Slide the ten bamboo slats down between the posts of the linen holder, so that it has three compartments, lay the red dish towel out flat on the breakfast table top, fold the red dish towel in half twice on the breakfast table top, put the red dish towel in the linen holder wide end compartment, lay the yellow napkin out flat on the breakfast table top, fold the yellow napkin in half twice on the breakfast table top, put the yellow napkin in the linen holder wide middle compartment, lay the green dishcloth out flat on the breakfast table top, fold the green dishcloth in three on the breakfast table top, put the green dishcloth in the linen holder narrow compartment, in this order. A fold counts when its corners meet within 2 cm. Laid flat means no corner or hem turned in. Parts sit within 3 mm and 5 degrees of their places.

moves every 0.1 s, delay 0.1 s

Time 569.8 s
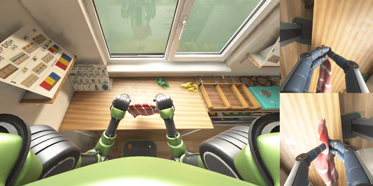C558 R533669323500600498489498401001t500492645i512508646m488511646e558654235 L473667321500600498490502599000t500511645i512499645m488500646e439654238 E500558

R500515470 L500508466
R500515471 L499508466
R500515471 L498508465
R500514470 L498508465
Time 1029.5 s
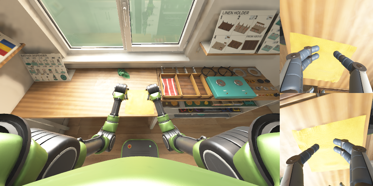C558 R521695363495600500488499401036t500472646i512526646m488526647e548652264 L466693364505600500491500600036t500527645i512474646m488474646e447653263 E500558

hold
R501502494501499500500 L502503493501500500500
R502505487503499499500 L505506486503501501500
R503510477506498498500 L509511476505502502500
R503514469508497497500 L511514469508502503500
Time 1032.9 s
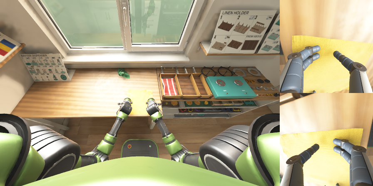C558 R523710346501597524497524403036t500472646i512526646m488526646e558654237 L471710346499597523497477597034t500527645i512476647m488476647e440654236 E500558

R501500484 L500501482
R500500484 L500501483i500496501
R500500485i500501501 L499501483m500497501
R500500485 L499501482
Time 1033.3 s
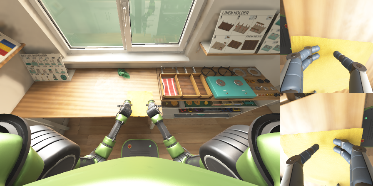C558 R523710341501597524497524403036t500472646i512526646m488525646e560653233 L471710341499597524497476597035t500527645i512474646m488475646e437653232 E500558

R500500484m500501501 L499501481m500497501
R500500484 L500501480
R501500485m500501500 L500502481
R501500487 L500502484
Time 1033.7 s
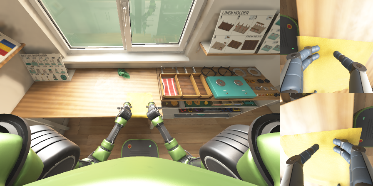C558 R523710337501597524497524403035t500472646i512525647m488525647e562653230 L471710336499597524497476597036t500527645i512474646m488475647e435652228 E500558

R501500490 L500502487i500497501
Ri500502500
hold
Lm500496500
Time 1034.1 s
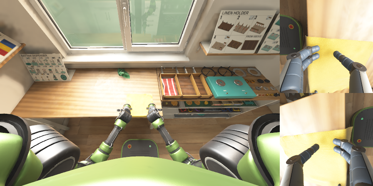C558 R524710333501597524497524403036t500472646i512525647m488526646e564652228 L471710332499597524497476597036t500527645i512474646m488475647e433652225 E500558

Ri500503501
Lm500496501
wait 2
Li500496501
Lm500497501
hold
R500497498501500500500 L499499498501500500500
R500493497502500500500 L499495498502500500500
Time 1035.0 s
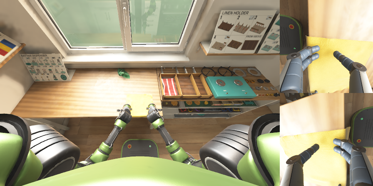C558 R524710333501597524497524403036t500472646i512526647m488526646e564652227 L471710332499597524497476597036t500527645i512474646m488474646e433652225 E500558

R500488493504500500500 L498490496504500500500i500496501
R501485490505500500500i500500499 L498486495505500500500m500499500
R502488485507500500500i500499499 L498487491507500500500i500502500m500502500
R502492481508499500500 L498492487508501500500i500503499
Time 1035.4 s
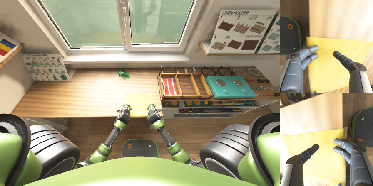C558 R524707331501596527497527404037t500472646i512528647m488526646e566651225 L471708331499596526497474596039t500527645i512471647m488471647e432651223 E500558

R503497476509499500500i500499500 L498497481509502500500
R505500472510498500500 L497499476510502500500
R507503467511498500500 L496501468511502500500
R508504463511498500500 L494501462511502500500
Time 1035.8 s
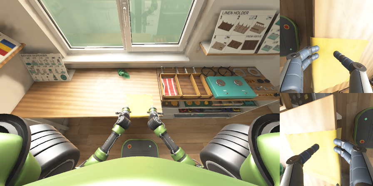C558 R525705325501593535497535407037t500472646i512526646m488526646e573648219 L470706326499594535498465594037t500527645i512474647m488473647e426648217 E500558

R508503466509498500500 L494501463509502500500
R506502473507499500500 L495501470507502500500
R504501483505499500500 L497501481505501500500
hold
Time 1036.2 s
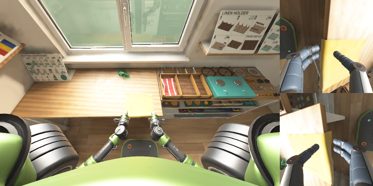C558 R527706315500589545499545411037t500472646i512526646m488526646e585643214 L469706316500589545500455589037t500527645i512474646m488473647e414643212 E500558

hold
hold
hold
hold
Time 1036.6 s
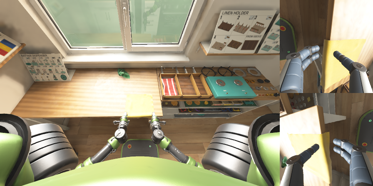C558 R528707313500588547500547412037t500472646i512526646m488526646e588642214 L468706313500588547500453588037t500527645i512474646m488473647e411642212 E500558

R500500500
hold
R500501501
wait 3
Lt500508500i500505500m500505499
Lt500528500
